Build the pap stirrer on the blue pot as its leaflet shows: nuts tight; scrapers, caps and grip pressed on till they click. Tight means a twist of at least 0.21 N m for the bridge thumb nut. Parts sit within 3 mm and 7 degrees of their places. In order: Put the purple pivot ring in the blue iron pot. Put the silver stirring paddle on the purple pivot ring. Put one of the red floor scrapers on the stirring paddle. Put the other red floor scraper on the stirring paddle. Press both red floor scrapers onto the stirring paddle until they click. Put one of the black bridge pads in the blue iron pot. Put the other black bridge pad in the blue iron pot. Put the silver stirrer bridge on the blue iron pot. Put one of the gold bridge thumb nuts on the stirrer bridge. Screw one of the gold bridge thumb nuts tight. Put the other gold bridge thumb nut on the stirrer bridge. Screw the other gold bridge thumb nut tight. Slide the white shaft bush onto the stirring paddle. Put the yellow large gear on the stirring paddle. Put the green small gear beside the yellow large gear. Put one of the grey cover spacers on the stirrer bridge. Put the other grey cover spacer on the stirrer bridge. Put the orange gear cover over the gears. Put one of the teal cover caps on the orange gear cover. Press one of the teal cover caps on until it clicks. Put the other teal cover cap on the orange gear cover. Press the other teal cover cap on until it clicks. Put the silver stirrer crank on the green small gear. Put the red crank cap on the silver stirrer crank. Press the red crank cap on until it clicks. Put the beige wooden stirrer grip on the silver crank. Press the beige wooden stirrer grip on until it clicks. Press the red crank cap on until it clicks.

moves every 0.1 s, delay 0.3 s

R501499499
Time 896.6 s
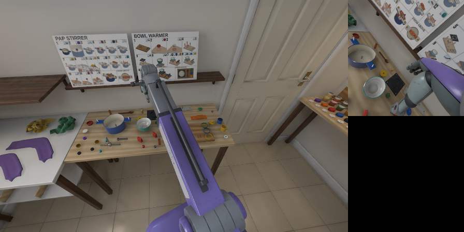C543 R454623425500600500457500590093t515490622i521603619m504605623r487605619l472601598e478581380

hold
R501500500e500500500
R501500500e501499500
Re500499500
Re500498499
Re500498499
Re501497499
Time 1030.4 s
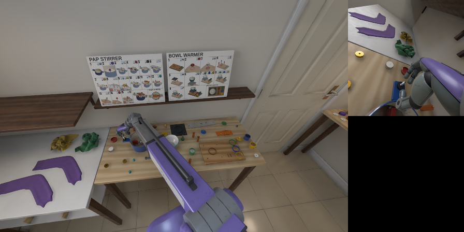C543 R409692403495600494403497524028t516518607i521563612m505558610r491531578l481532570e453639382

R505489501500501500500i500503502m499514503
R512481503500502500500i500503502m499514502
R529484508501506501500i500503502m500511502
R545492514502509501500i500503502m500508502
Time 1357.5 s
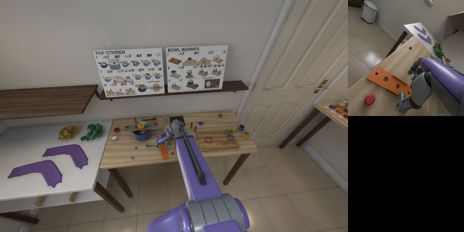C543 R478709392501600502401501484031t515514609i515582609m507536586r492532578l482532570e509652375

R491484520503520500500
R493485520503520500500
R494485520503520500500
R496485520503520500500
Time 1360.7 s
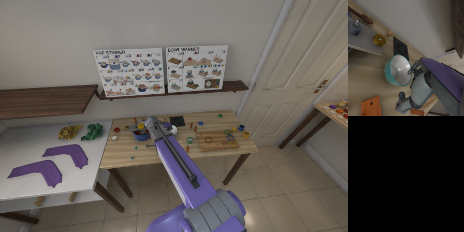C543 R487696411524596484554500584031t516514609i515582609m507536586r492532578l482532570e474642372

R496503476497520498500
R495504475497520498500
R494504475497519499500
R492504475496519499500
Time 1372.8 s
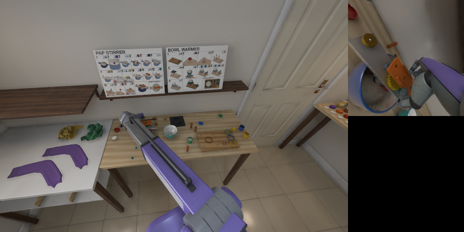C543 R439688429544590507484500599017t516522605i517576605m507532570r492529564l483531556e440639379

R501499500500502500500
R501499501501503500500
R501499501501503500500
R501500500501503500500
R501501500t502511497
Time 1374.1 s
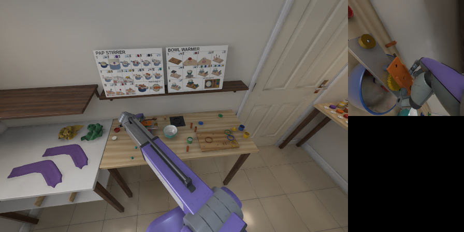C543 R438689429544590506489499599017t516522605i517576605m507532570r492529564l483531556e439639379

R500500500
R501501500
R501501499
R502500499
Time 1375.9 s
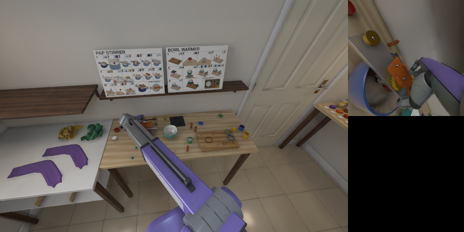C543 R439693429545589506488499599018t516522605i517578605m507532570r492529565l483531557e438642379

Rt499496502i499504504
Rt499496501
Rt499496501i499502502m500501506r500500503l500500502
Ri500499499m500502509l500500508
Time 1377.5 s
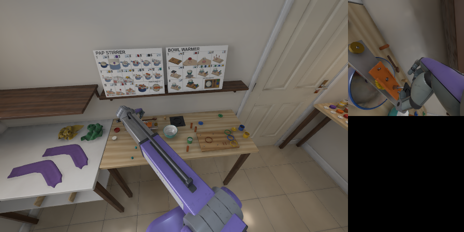C543 R439677429545589506488499599028t515515608i516580607m506536586r491531579l482532570e439629379

Rt501495505i501507507m500505509
Rt503488511i502515512m499520527
Rt500481513i504521509m499550535
Rt497481509i506515505m501559526
Rt500488504i506507501m502541512
Rt501493501i504502500m501525500
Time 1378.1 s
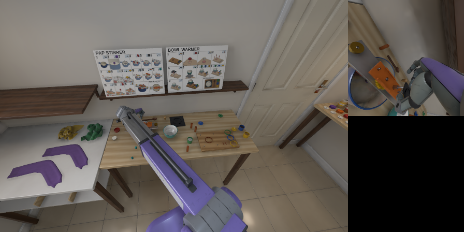C543 R439677429545589506488499599047t517507616i517592617m505547605r491531579l482532570e439629379

Rt501497500
Rt499498500
R500500494500500501500t499503500i500497501m500497500
R498502485500501503500t499507500i500494502m500492500
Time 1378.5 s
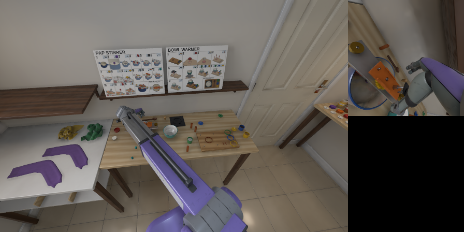C543 R439677429545589506488499599093t517491622i523603619m506601624r491531579l482532570e439629379

R495505473499503506500t499510500i500491503m500489500
R493508462499504508500t500510500i500490503m500489500
R492511456499504510500t500510500i500490502m500489500
R491513453499504510500t500510499i500489501m500489500
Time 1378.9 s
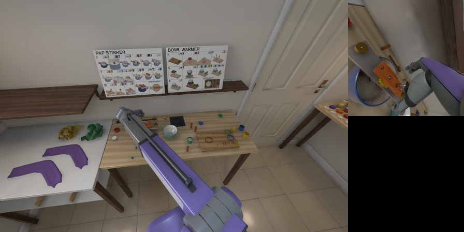C543 R438678425542590506489499599089t515495623i524599621m506598623r491531579l482532570e439629377

R490515453499504510500t500509500i500489501m500489500
R490516453499505510500t500508500i500489500m500489500
R490516454499505511500t500507500i500490500m500489500
R490517455499504510500t500506500i500492500m500495500
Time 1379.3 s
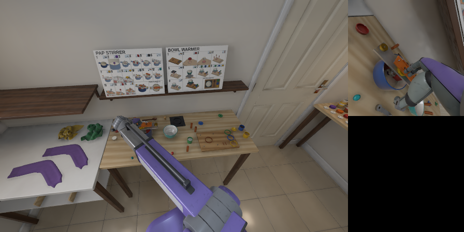C543 R433683406530595503495499600063t515507622i524586623m506585623r491531579l482532570e440632362

R491518456499504510500t500507500i500495500m500495500
R492518457499504509500t500508500i500495500m500496500
R494515464499503508500t500508500
R496511473499503506500t500504498i500494499m500495498r500500498l500500499
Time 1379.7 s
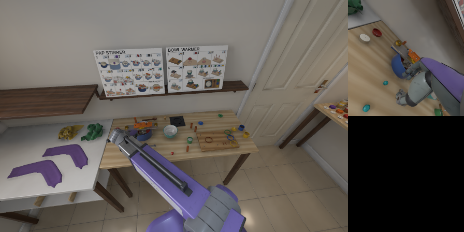C543 R428691387516599501502499600043t515516622i524574623m506574623r491531579l482532570e442636345

R498506484499502504500t500500499i500499500m501500500r500500499l500500501
R500503493t500501500i500501500l500500501
Rt500509499i500497500m500497500r500500498l501500499
Rt501518495i499492498m499491497r500499496l501499496
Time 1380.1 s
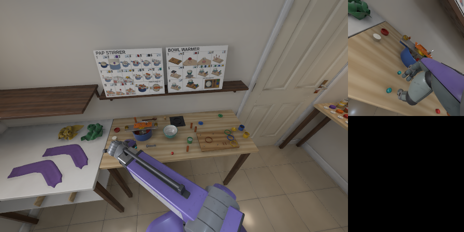C543 R425697373505600500506500600030t515524622i524568623m506568622r491531578l482532570e444641332

R501499500t499500500i500501500m500501500r499500500l500500501
R501503500t499494502r500500501
R500511500l500501502
R500521499l501501501
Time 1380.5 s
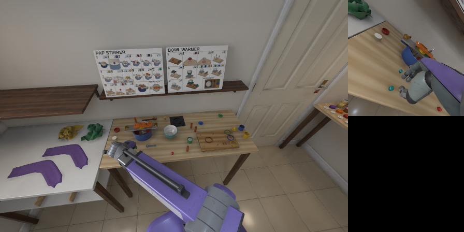C543 R425698372505600499507500600014t516535619i523564622m506564621r491531576l482532568e444642330

R500528499
R500530499
R500526499
R500519499
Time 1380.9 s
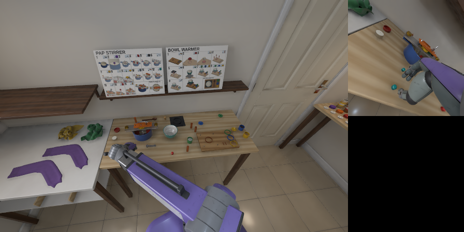C543 R424704372505600499507500600029t514526622i524570623m507570623r491531578l482532570e443646330

R501513499
R501508500
hold
R501500500
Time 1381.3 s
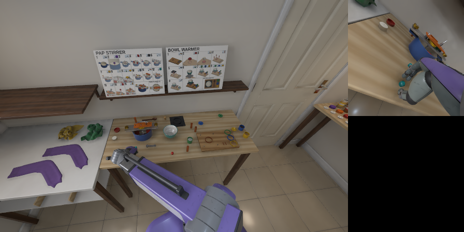C543 R424715372505600499507500600030t514525622i524570623m507570623r491531578l482532570e443655330

hold
Rt501500500
Rt501504500i500496500m500497500
Rt501506500i500495500m500495500
Ri500494500
Rt500505500i500494500m500495500
Rt500505500i500495499m500495500
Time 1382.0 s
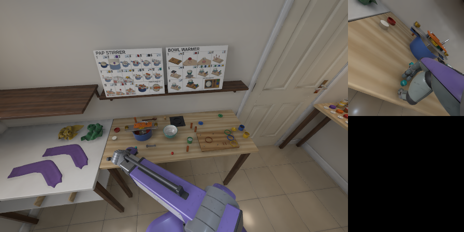C543 R424716371505600499507501600029t515526622i524569623m507569623r491531578l482532570e443657330

Rt500505500i500495499m500495500
Rt500505499m500495500
Rt500505500i500499500m500495500
Rt500500499m499500500
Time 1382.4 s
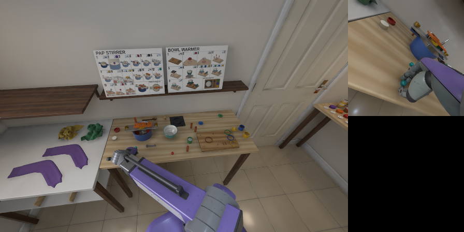C543 R424716372505600499507501600016t515531622i524561623m507563623r491531578l482532570e443657330

Ri500499500m500501500
Rt500500499i500496499
Ri500495499
R501498500i499500500m500499500
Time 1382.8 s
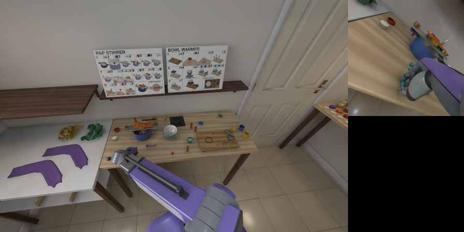C543 R424716372505600499507501600011t515534623i524559622m506560623r491531578l482532570e443657330

R501495500t501506499i499499500m500497499r500500499
R501490500t501509497i499498499m500495498r500499496l501499496
R501484499t501507498m500496498
R501480499t500506498i500496499r500499496
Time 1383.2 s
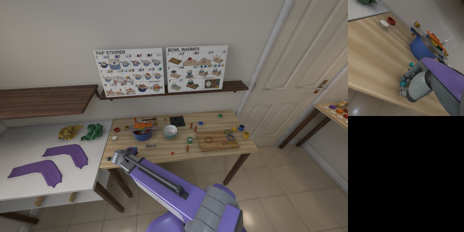C543 R424716372505600499507500600011t515533622i524557622m507560623r491531578l482532570e443657330

R501479500r500499496l501499496
R501484500r500499496
Ri499497499r500499496l501500497
Rr500499496l501500498
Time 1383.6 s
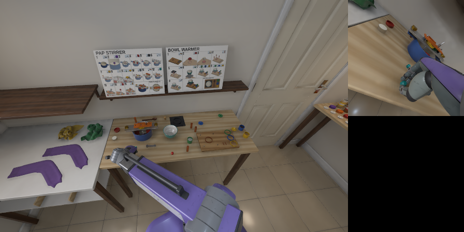C543 R424710371505600499507500600009t515535622i524558622m507559623r492530575l483531566e443652330

hold
hold
Rr500500497l500500499
R501497500
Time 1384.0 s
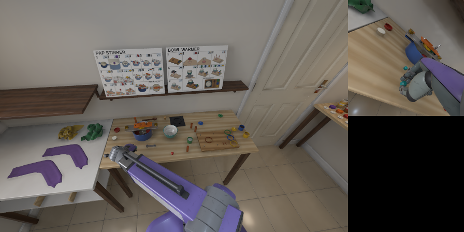C543 R424706371505600499507500600009t515534622i524557622m507559623r492529571l483531562e443649330

R501487500
R502477503
R507470513501498501500
R513469525501495501500
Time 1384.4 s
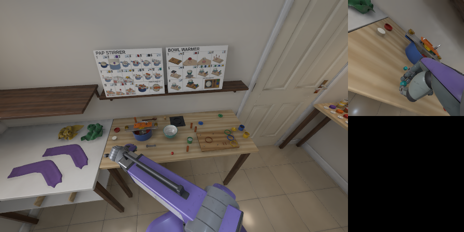C543 R424706371505600499507500600009t515534622i524557622m507559623r492529568l483531560e443649330

R520473537501494501500
R523478544501493501500t500507498r500500498
R523481547501492501500t501508498m499496499r500500497l501500500
R523481547501492501500t501509497i499496499l501500499
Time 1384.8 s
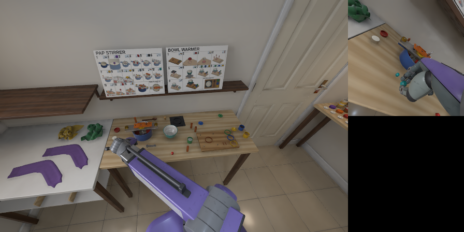C543 R427694379504600500502500600009t515534622i524557622m507559623r492529568l483531560e447640334

R523482547501492501500r500500496l501500498
R523481546501492501500m500495498
R524481547502492501500
R524481547502493501500
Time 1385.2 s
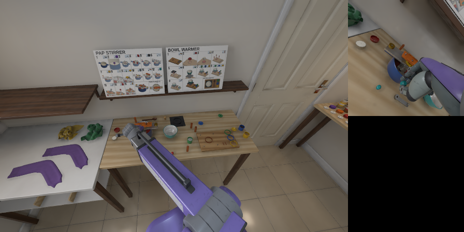C543 R437686398503600501491500600009t515535622i524558622m506559623r492529567l483531559e456633349

R524482547501493501500
R522485545501493501500
R518498535501494501500
R512511522501496501500
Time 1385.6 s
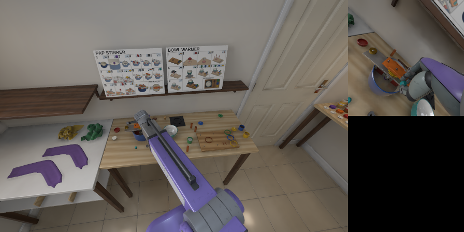C543 R446678418501600502480498598009t515535622i524558622m506559623r492529565l483531557e466627367

R506518510
R502519503
R500511499t500507498m500496498r499500498
R500504499t500505498i500497499r499501499l501500501
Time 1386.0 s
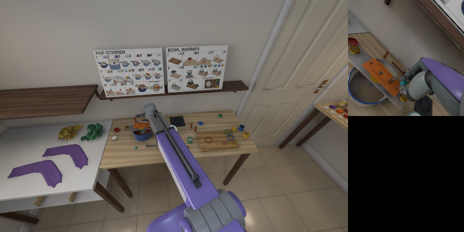C543 R452679431500600503472497596009t515535622i524558622m506559623r492529565l483531557e474627381

Rm500497499r499501500l501500502
Rl501500503
Rt500506498
hold
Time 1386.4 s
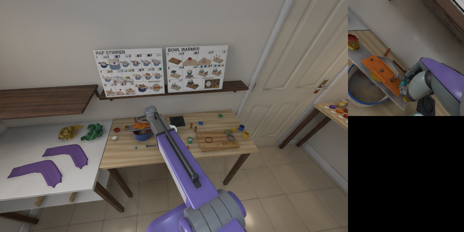C543 R452684432500600503472497596009t515534622i524557622m506559623r492529565l483531557e474632382

R502500499500500499500r499500500
R502501498
R501502498500500499500
hold
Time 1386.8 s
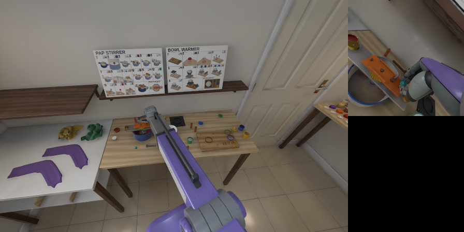C543 R452684431500600503472497596009t515535621i524557622m506560623r492530566l483530559e474632382

hold
hold
R501499499501500499500
R501500499502500498500
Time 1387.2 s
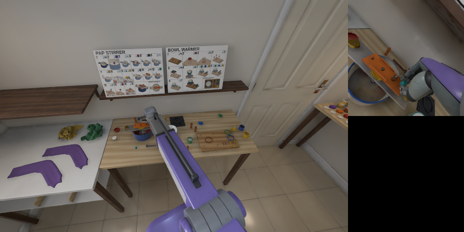C543 R452685431501600503472497596009t515535621i524557622m506560623r491529567l483530559e474632381

R501501499
R501501500
R501502500
R501503500
R501504499
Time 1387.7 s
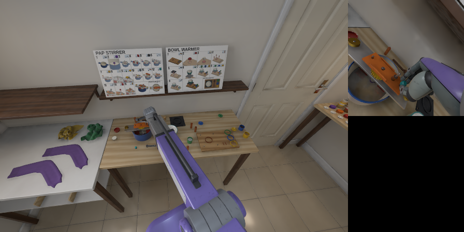C543 R452685431503600505472496596009t515535621i524557622m506560623r491529567l483530559e473633381

R501504499
hold
hold
hold
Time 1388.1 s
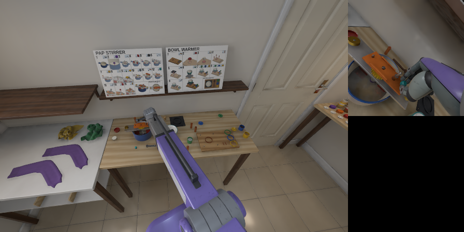C543 R452686431503600505472496596009t515535621i524557622m506560623r491529567l483530559e473634381

Rt500503499i500499500m500498499r500500499l500500501
Rt500499500i500499500m500499500r500500501l500500501
Ri500501500m500501500r499500500l501500500
Rt500499500i500501500m500501500r500500499l501500500
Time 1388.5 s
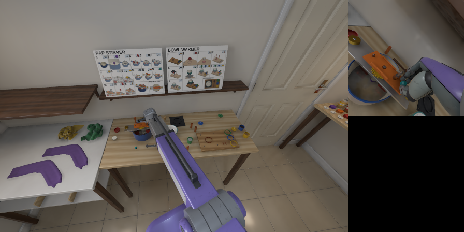C543 R452687431503600505472496596009t515535621i524558622m506560623r491529567l483530559e473635381

Rt500499500i500501500m500501500r500500499
Ri500502500m500501500
Rt500495500i501508501m500505500r500500501
Rt500494500i500511500m500508499r500500503l500501506
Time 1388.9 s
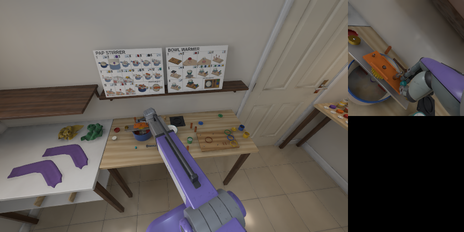C543 R452687431503600505472496596012t515533622i524559622m507561623r491529568l483530560e473635381

Rt500494500i499508500r500500505l500501505
Rr500500505
Rr500500504l500500505
Rr500501503l500500505
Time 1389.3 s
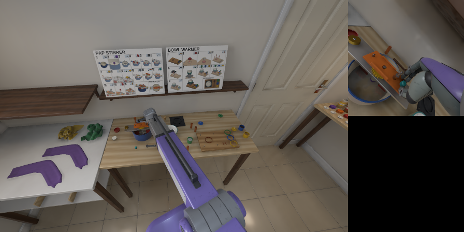C543 R452687431503600505472496596024t515528622i525567623m507567623r492529570l482530562e473635381

R501495500r500501502l500501506
R501487500r500501502l500501502
R499485505499500500500r500501502l500501502
R497489513498500499500
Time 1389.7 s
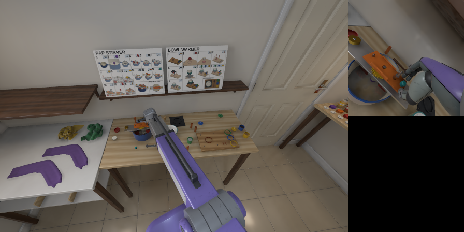C543 R452687431503600505472496596028t514526622i524569622m507569623r492530576l482531568e473635381

R496496516497500499500
R497501512l500501501
R499504505
R501504501
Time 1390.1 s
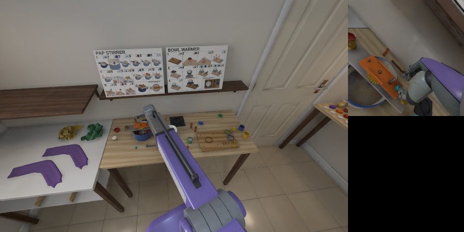C543 R451682435504600503472499596028t514526622i524569622m507569623r492531578l482532570e472631384

R501504499
R501504499
R501505499
R501506500t500499501
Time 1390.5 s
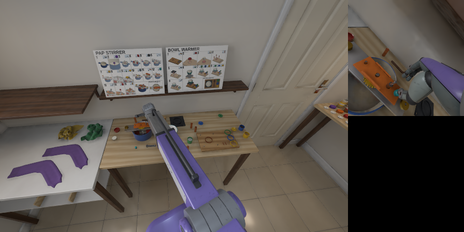C543 R450684437504600502472500596028t515526621i524569622m507569623r492531578l481532571e470631388

R501507500
Rt500498502
R501503501
R501496501
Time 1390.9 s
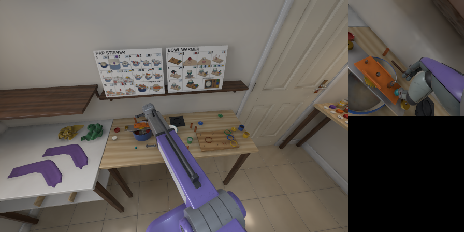C543 R450685437504600501472500596027t515527621i524569622m507569623r492531578l481532571e470632388

R501490500t500497502
R501485499
R501487499t500501499
R501492500
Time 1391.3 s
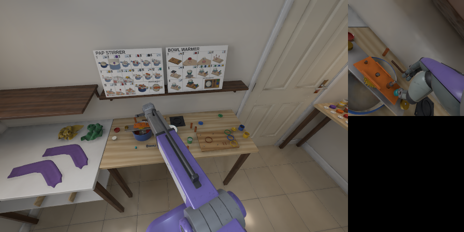C543 R450684437504600501472500596029t515526623i524569622m507569623r492531578l481532571e470631388

hold
hold
hold
R497492492t500499500i500501500m500501500
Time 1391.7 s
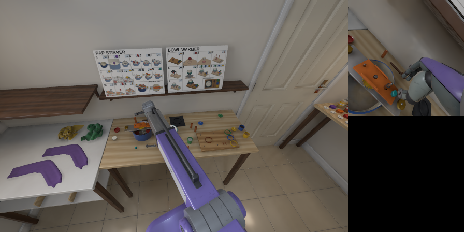C543 R450680437504600502472500596028t515526622i524569622m507569623r492531578l481532571e471628388

R492486482
R484487468
R478495458
R476508454
R476520454
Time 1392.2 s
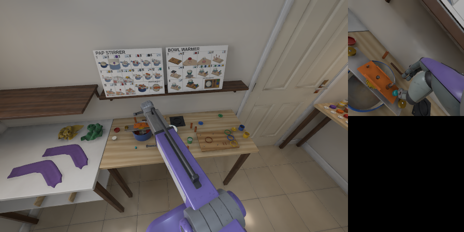C544 R449677433504600502472500596030t515526622i524570622m507570623r492531578l481532571e469625384

R477529457
R478532459
R479532460
R481529462
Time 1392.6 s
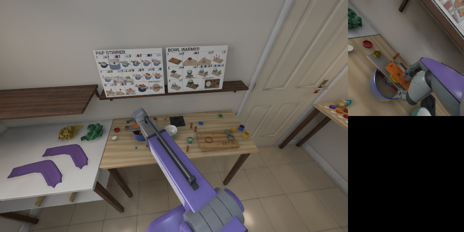C543 R439680415505600502472499596030t515525622i524570622m507570623r492531578l481532571e462628368

R485523470
R490517478
R495509489
hold
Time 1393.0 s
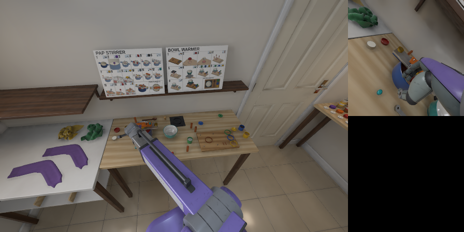C543 R430693399505600502472499596030t515525622i524570622m507570623r492531578l481532571e455639353

hold
hold
R501511500
R500524501
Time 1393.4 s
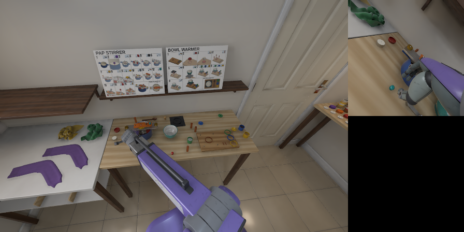C543 R427698393504600502472499596030t515525622i524570622m507570623r492531578l481532571e453643349

R500534501
R500536501
R501529500
R501518500
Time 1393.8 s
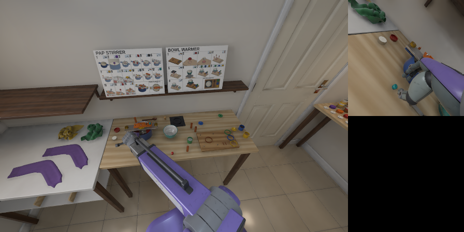C543 R426705393504600502472500596030t515525622i524570622m507570623r492531578l481532571e452647349

R501508500
hold
R501500500499500500500
hold
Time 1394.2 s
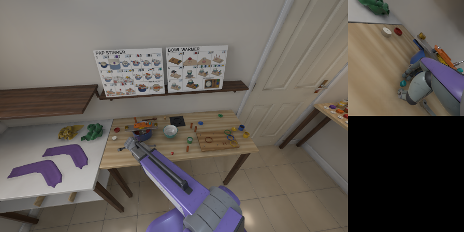C543 R426716393504600502472500596030t515525622i524570622m507570623r492531578l481532571e452657350

hold
Rt500501500i500501500m500499500
R502500501501500500500t500503500i500498500m500496500
hold
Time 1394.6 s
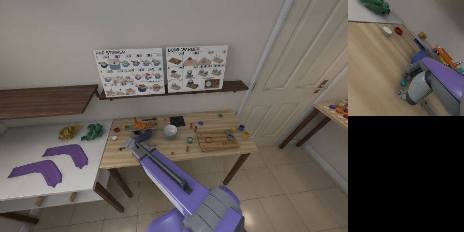C543 R426716394505600501472501596030t515525622i524570622m507570623r492531578l481532571e452658350

hold
Ri500498500
Rt499500500i500500501m500501500
Rt500506498i500501500m500498499r500500498l501500499
Rt501509498i500498500m500496499r500499496l502499496
Rt501510498m499495499
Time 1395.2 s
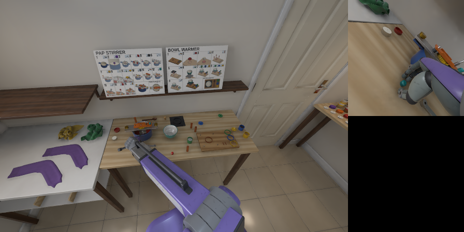C543 R426716394505600501472500596026t515527622i524568622m507566623r492531578l481532571e452658350

Rr500499496l502499496
Rt500504499i499497499m500497499r500499496l502499496
Ri499497499r500499496l501499496
Rm500498500r500499496l501499496
